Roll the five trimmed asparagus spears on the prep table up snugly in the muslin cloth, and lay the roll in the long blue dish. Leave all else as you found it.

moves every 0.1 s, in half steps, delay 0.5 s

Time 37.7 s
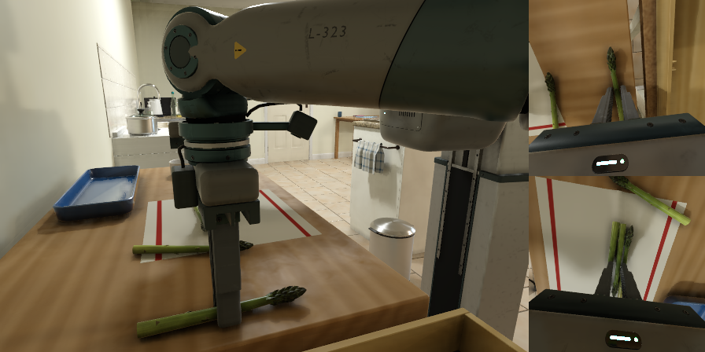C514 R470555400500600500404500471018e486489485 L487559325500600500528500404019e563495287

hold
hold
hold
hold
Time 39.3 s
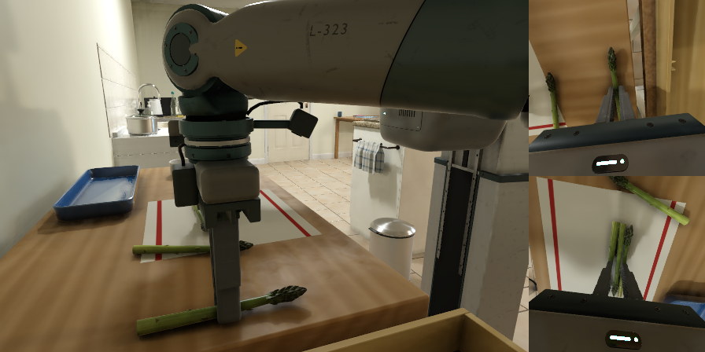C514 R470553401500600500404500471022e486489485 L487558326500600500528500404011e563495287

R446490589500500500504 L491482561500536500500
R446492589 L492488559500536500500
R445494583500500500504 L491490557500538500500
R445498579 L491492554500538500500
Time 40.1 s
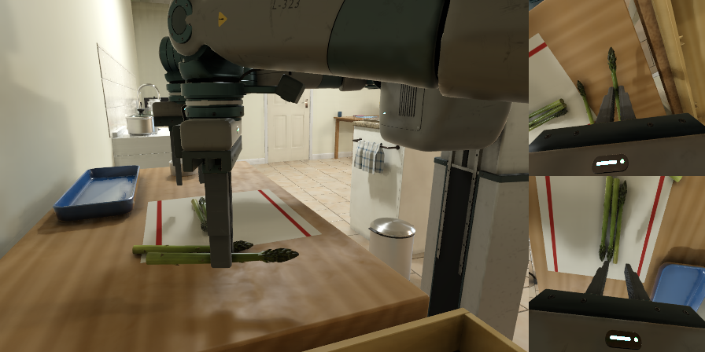C514 R456546421500600500404500471042e484484500 L484550340500600500495500400011e555492291

R447502561 L492496552500536500500
R458504549 L491496554500538500500
R468502537 L491496554500538500500
R483500522 L492496555500538500500
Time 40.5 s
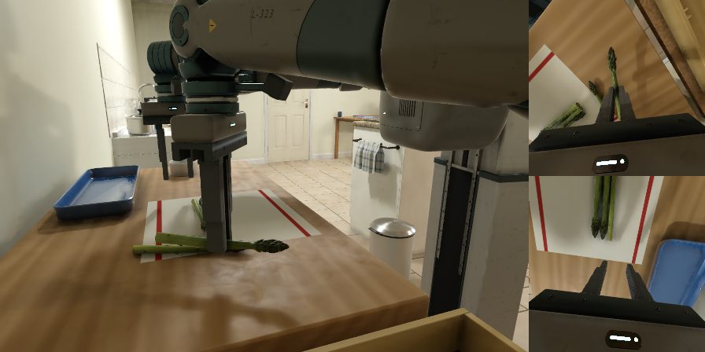C514 R446546433500600500404500471049e483484509 L483549348500600500473500404011e548493294

R492498512499500502505 L492496555500536500500
L493496558500536500500
L493498558500536500500
R503498502500500500497 L492498559500536500500
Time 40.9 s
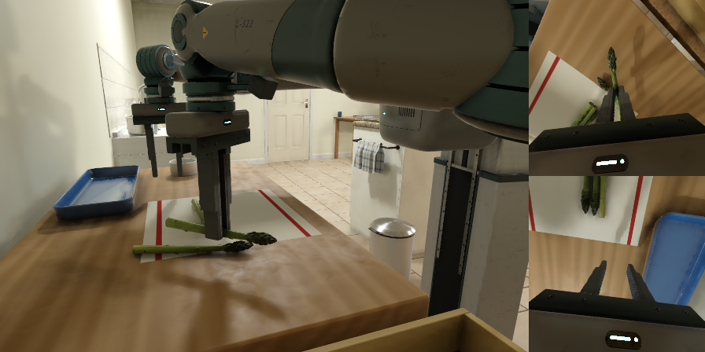C514 R437547443500600500404500471048e484484514 L481549357500600500453500412011e542494298

L491496561500536500500
L489494563500538500500
L488494564500538500500
L490496565500538500500e455494547
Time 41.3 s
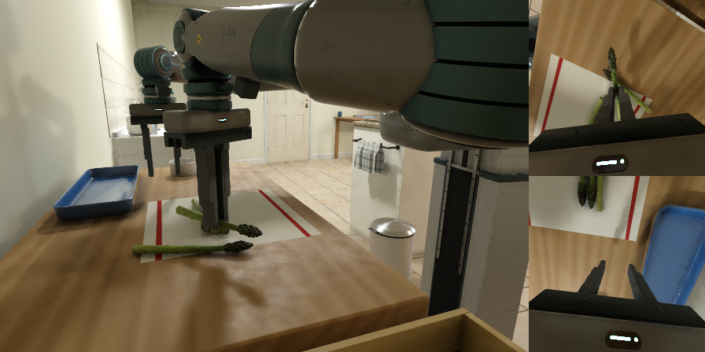C514 R436547445500600499404500471053e484484516 L479549366500600500435500424011e536494303

L490498565500536500500
L489500570500534500500
R502498501 L490502573502530501500
L491510575501524503500
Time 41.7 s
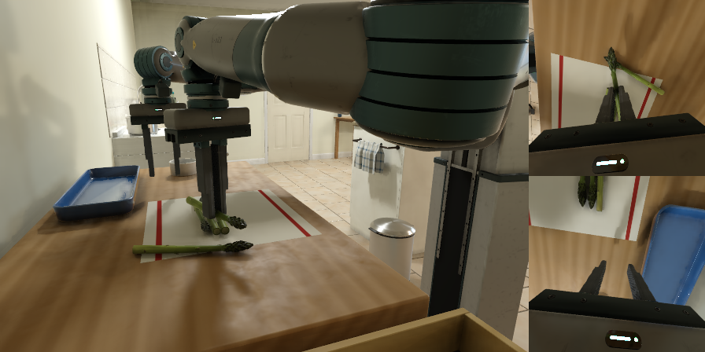C514 R436547445500600499404500471050e484484516 L477548376500600500420500440011e529495309

L490518573501520503500
L492520562500514500500
L495518547500510500500
L497510529
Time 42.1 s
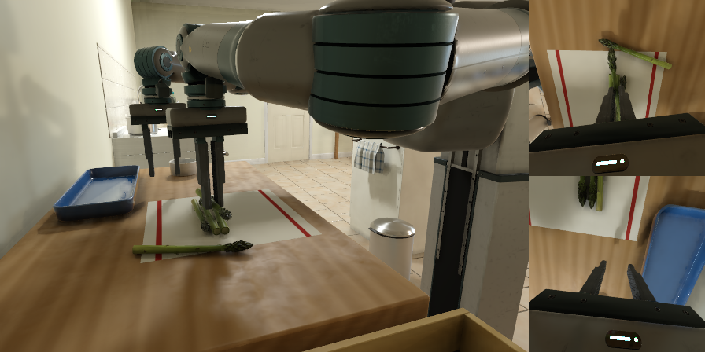C514 R436547445500600499404500471050e484484516 L474549387500600500409500458011e522494317

hold
hold
hold
hold
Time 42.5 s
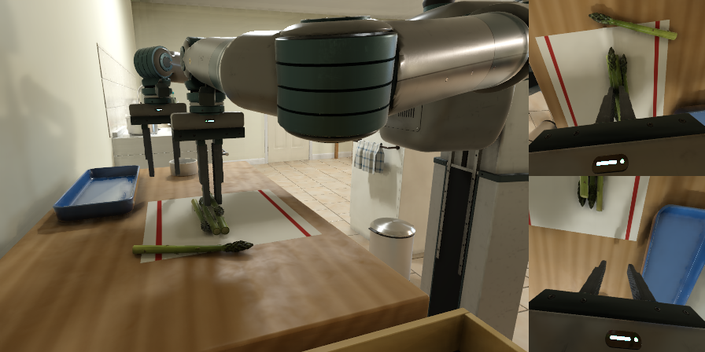C514 R436547445500600499404500471050e484484515 L472551399500600500405500469011e515496325

hold
hold
L503498499
hold
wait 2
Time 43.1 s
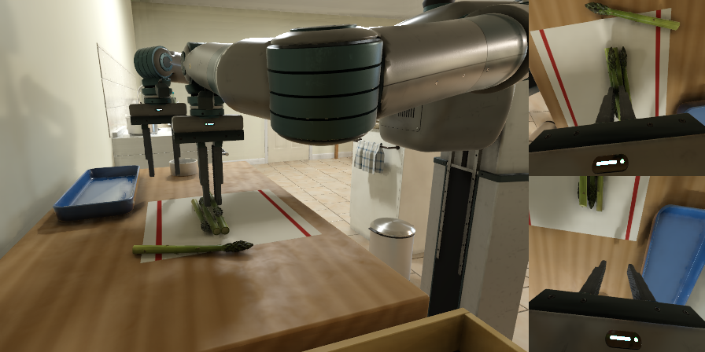C514 R436547445500600499404500471050e484484515 L472553401500600500405500470011e513497328

L502502501
L502506501
L502508501
L502508501
hold
L502502501500500500504
hold
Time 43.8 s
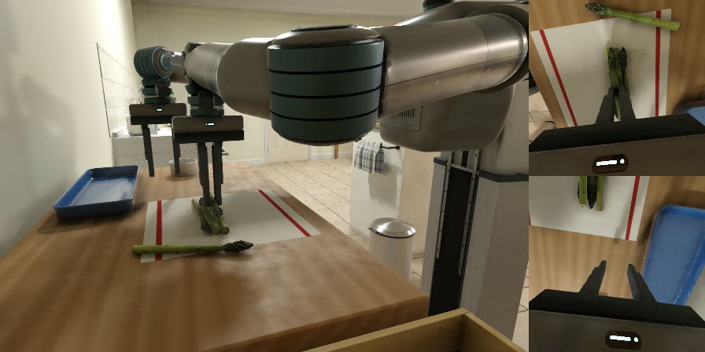C514 R436547445500600499404500471050e484484515 L472553401500600500405500470011e514497328

hold
hold
L503498502500500500504
hold
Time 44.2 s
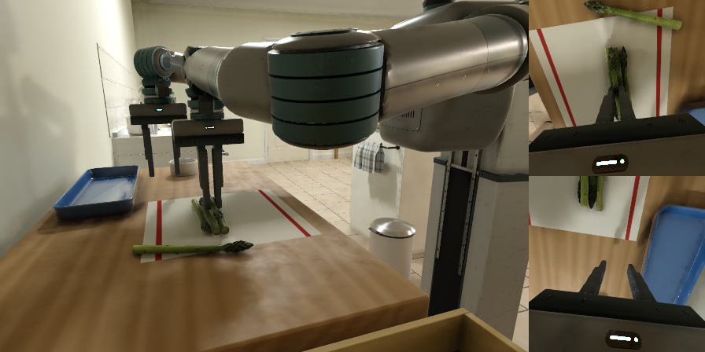C514 R436547445500600499404500471050e484484515 L472554401500600500405500470011e514498328

hold
L502498501
hold
hold
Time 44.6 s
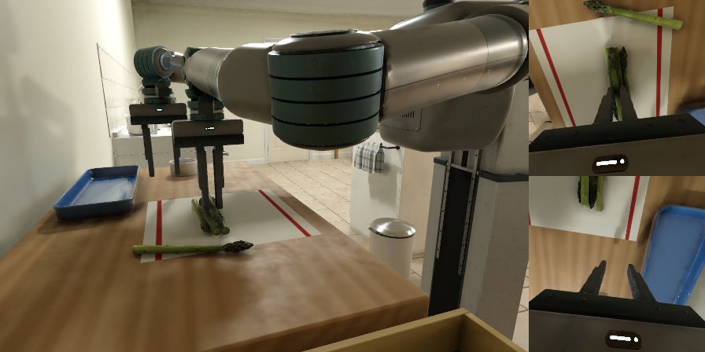C514 R436547445500600499404500471050e484484515 L472555401500600500405500470015e514498328

L504478498500500500504
L506460494500498500500
L507460490499486502500
L506474487500472500500
L505490482500460500500
L504494476500454500500
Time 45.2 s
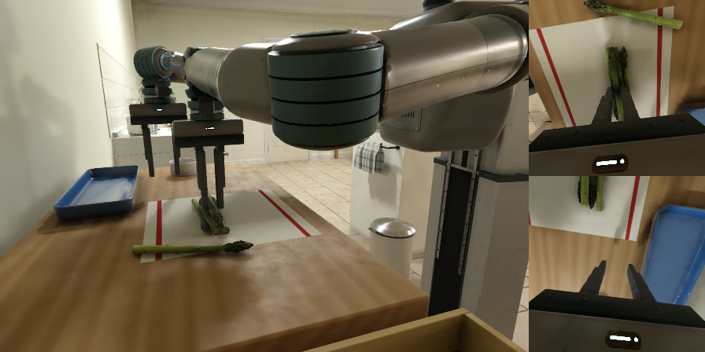C514 R436547445500600499404500471050e484484515 L472555401500600500405500470019e514498328

L503496471500454500500
L501496467500454500500
L500496464500454500500
L498494460500454500500
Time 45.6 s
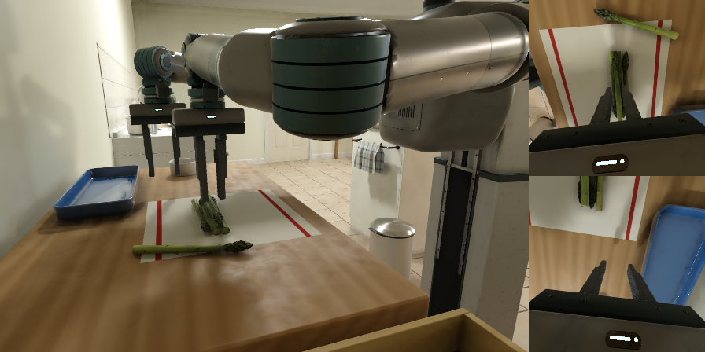C514 R436547445500600499404500471050e484484515 L473549399500600500408500461023e514496327

L498494456498454499500
L499494454498454499504
L499496451500454500500e522496474
L497496450499452502497e524496471
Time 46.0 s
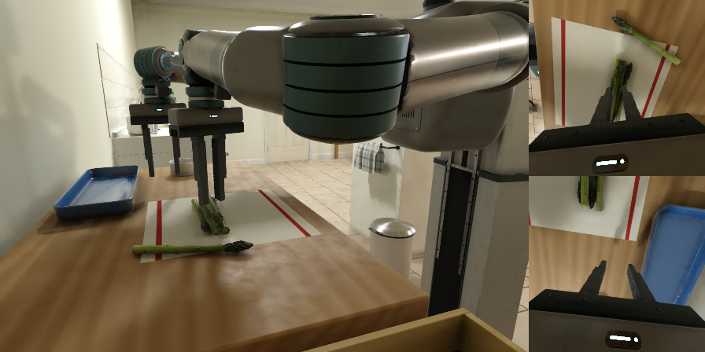C514 R436547445500600499404500471050e484484515 L473549394500600500422500437023e517496323

L497496447499452502500e524494471
L498498446500454500500
L496498445500454500500
L496502445500454500500
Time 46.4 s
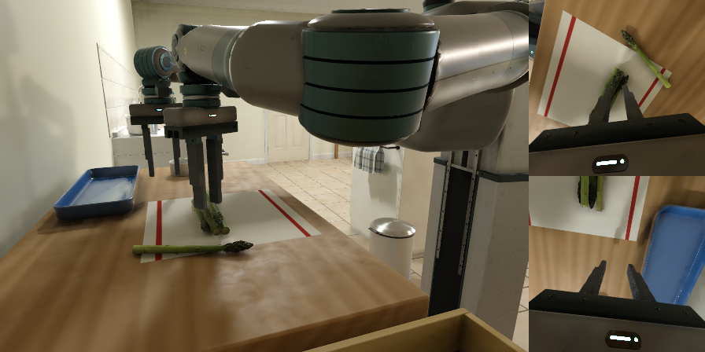C514 R436547445500600499404500471050e484484515 L472548386500600500442500419027e520496319

L496514442500458500500
L493530442500464500500
L493540450500472500500
L495542461499480502500
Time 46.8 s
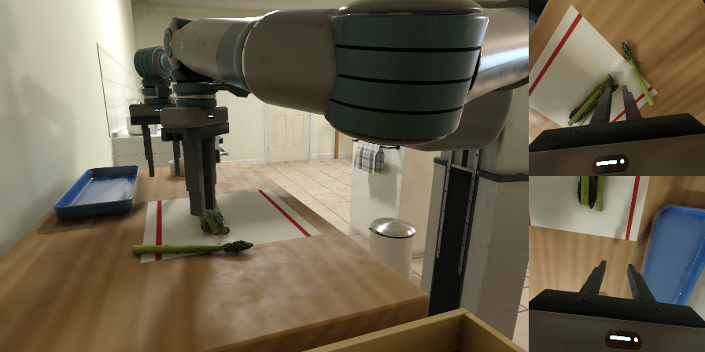C514 R436547445500600499404500471050e484484516 L472548377500600500466500406024e525495314

L498530474499488502500
hold
hold
hold
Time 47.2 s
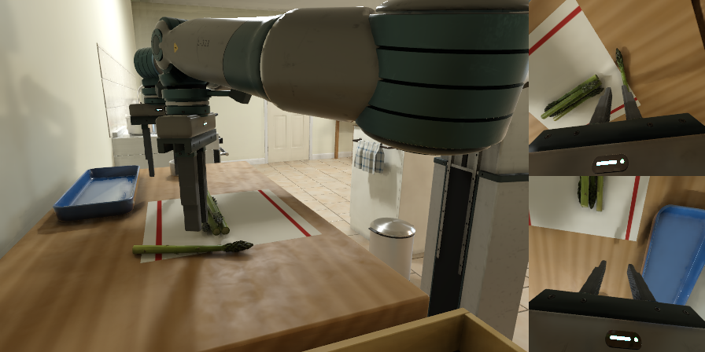C514 R436547445500600499404500471050e484484516 L470551367500600500490500401024e530496309

hold
hold
L502502501500500500503
L500506500
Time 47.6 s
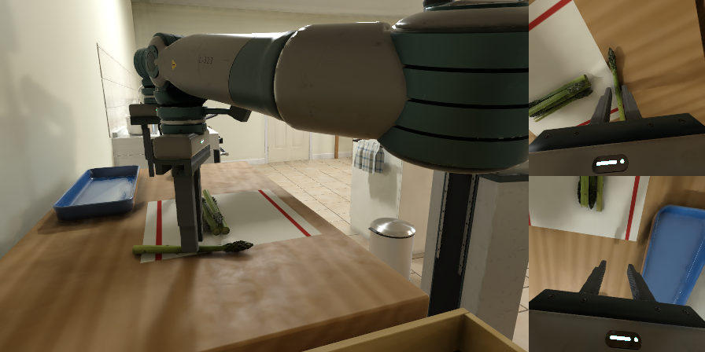C514 R436547445500600499404500471050e484484515 L470556363500600500497500400024e533499306

L500508500500500500497
L500508500
hold
hold
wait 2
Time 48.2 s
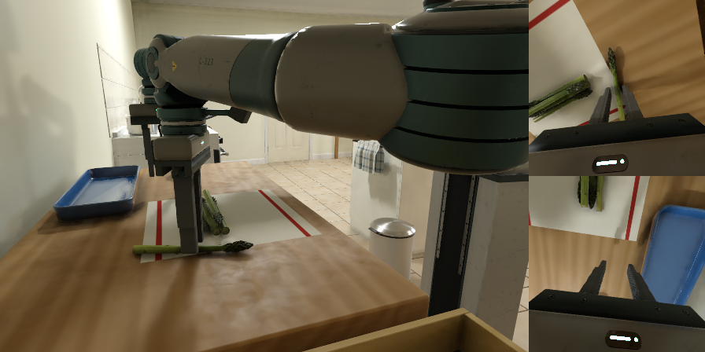C514 R436547445500600499404500471050e484484515 L470557363500600500497500400027e533499306

L502498504500500500503
hold
L503498502500500500497
L502498501
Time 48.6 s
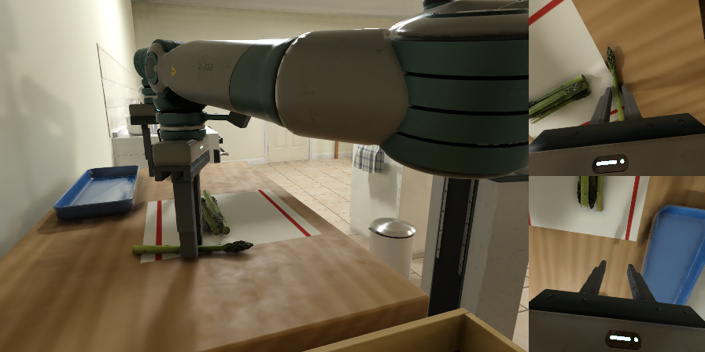C514 R436547445500600499404500471050e484484515 L469558362500600500497500400024e533500306

hold
hold
L502498501498500499497
L503500502
L503500502500500500497
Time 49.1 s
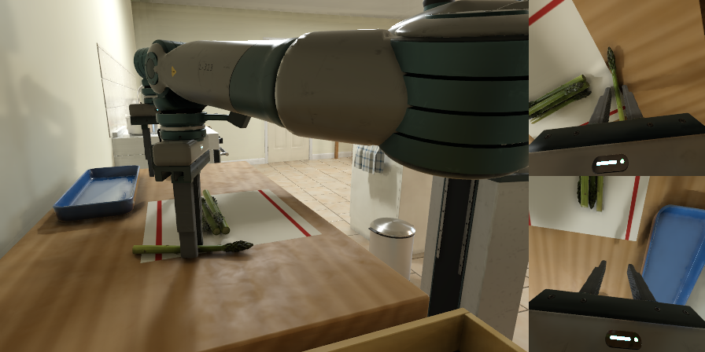C514 R436547445500600499404500471050e484484515 L470558363500600500497500400024e533500306

hold
L502498501499500502497
hold
L501498503500500500497
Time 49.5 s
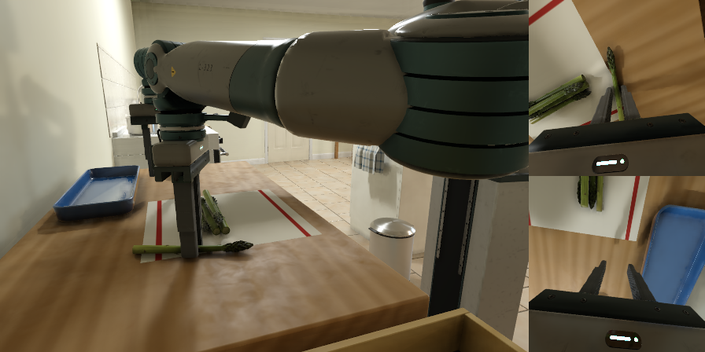C514 R436547445500600499404500471050e484484515 L470558362500600500497500400021e533500306

hold
L502496501500500500497
hold
hold
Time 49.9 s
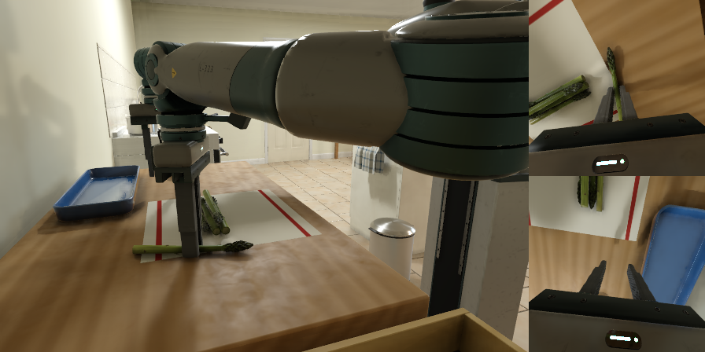C514 R436547445500600499404500471050e484484515 L470559362500600500497500400015e533500306

L503498502
hold
hold
hold
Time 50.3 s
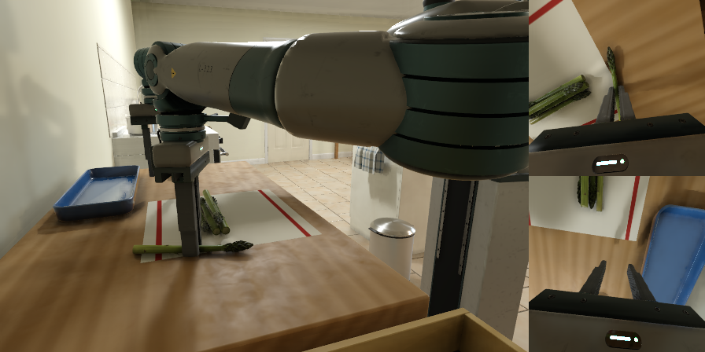C514 R436547445500600499404500471050e484484515 L470559362500600500497500400010e533500306

L503488502
L503478502500502500500
L503470507500510500500
L504466512500518500500
L503466521500526500500
L499466531500532500500
L497472537500534500500
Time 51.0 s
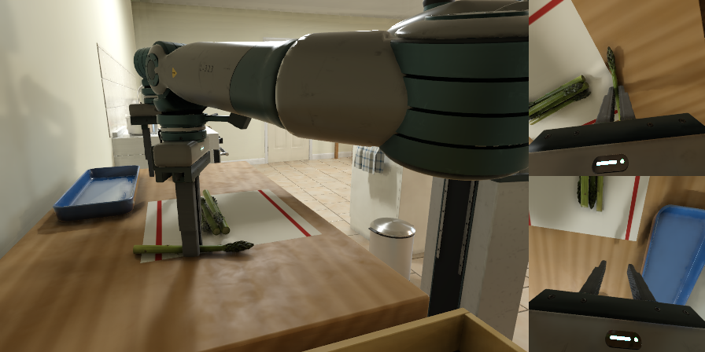C514 R436547445500600499404500471050e484484515 L470559362500600500497500400010e533500306

L495478540500536500500
L496486538500536500500
L497492537500536500500e473492526
L499496533500536500500
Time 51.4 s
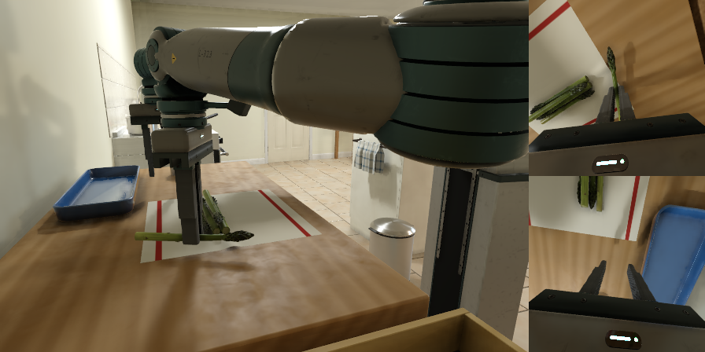C514 R436547445500600499404500471050e484484515 L470554364500600500488500401010e532498307

L499496533500536500500
L499496533500534500500
L499494533500534500500
L501496534500536500500
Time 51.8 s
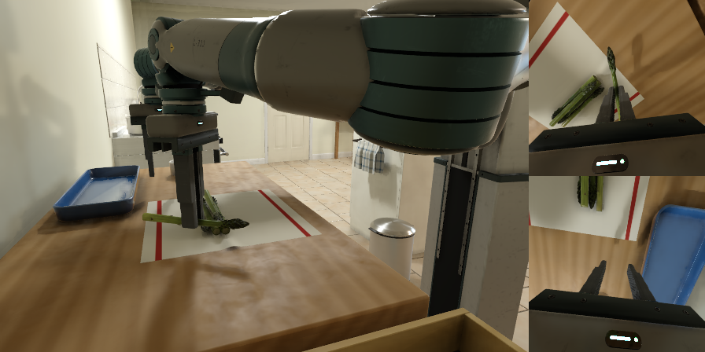C514 R436547445500600499404500471050e484484515 L469550370500600500468500405010e528496310

L501496534500536500500
L501496534500536500500
L500494536500536500500
L499494538500536500500
